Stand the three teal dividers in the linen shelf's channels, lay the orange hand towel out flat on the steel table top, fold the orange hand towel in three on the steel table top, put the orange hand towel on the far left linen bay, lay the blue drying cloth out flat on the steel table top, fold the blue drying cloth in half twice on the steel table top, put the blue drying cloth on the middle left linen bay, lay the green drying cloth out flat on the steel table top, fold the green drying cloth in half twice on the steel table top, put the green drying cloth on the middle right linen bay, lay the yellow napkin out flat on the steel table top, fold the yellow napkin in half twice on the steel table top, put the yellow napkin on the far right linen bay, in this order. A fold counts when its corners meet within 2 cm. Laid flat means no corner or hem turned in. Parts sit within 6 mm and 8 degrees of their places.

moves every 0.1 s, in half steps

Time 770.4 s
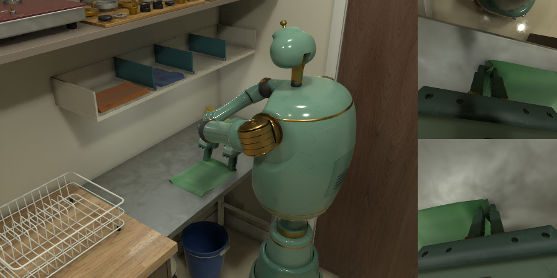C529 R495764683486599501561508579011e565676695 L524764660495600494438492422013e499682602

R497502497497500503500 L497504495497500503500
R497502497 L497504495498500500494
R497502497 L497504495
R497502497 L497504495
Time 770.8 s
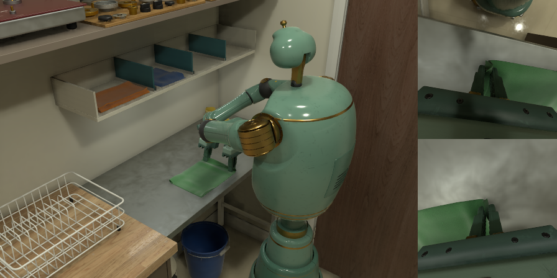C529 R494764682485599499561510579008e565676695 L523764659494600492438490422012e499682602

hold
hold
hold
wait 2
R499498496 L497498497
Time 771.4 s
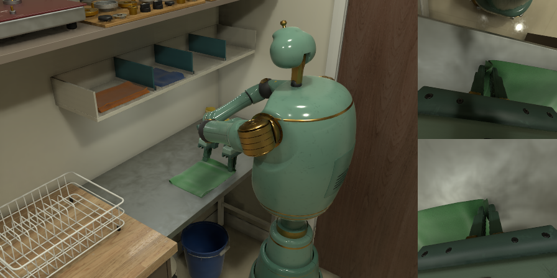C529 R494764682485599499561510579008e565676695 L523764659494600492438490422012e499682602

R497492495501500498500 L497492495502500500500
R494486493503500497500 L496486493503500497500
R494480491503500497500 L493480489503498497500
R493476487503500497500 L493476487503498497500
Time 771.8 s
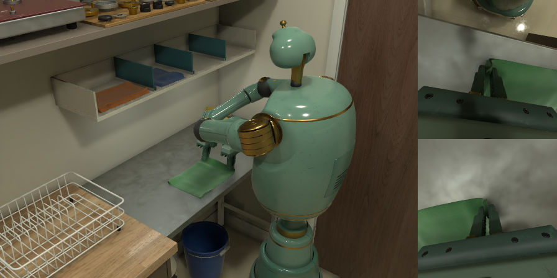C529 R493760680487599501561507579007e563674694 L522760657495600495439493421011e494680600

R490474486505500497500 L492476485505500495500
R490474486505500497500 L490476486505500495500
R490474486505500495500 L488476486505500497500
R490476484505500495500 L488478486503500497500
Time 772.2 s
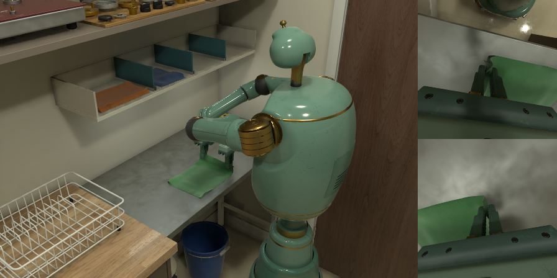C529 R490755677490599505561502579007e560671693 L520755654498600499439498421011e487677597

R488476485505500497500e478478485 L488476486503500495500
R488476485505500497500 L490476484505500495500
R487478483505500495500 L489478482505500497500
R485480481505500497500 L487480483505500497500
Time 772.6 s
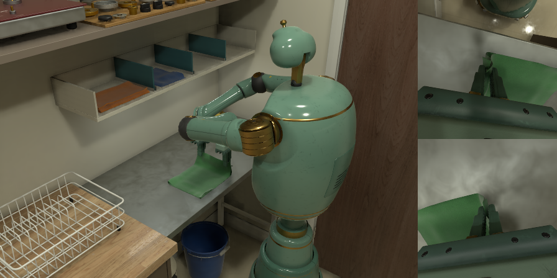C529 R488751674493599508561498579007e555667689 L517751651501600502439502421011e481673592

R485482481505500497500 L487482481505500495500
R487484481505500497500 L487484481503500495500
R484484479505500497500 L485484481503500497500
R484486479503500497500 L485486481505500497500
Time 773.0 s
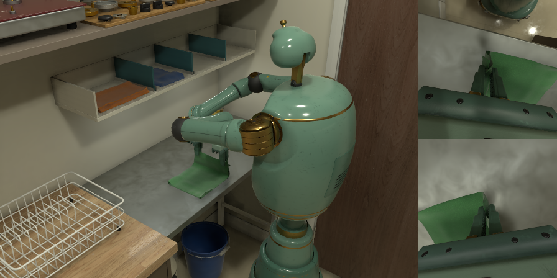C529 R484747669496599513561493579007e551665685 L514747647504600506439507421011e475671586

R486486479503500497500 L484486479505500497500
R484486479505500497500 L484486479503500497500
R484488477505500497500 L484488479503500495500
R486490477503500497500 L484490479503500495500
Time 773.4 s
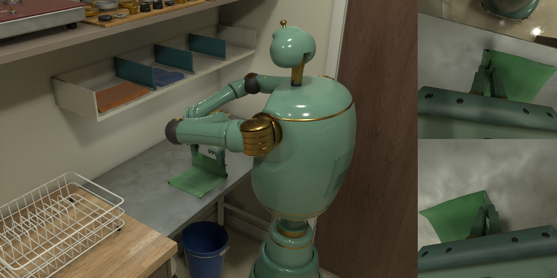C529 R481744666498599516561489578007e546664679 L511745643507599509439511422011e470670579

R488490478503500497500 L484492479503500497500
R490492486503500497500 L488494485
R492496492 L493496489502500500500
R497498495
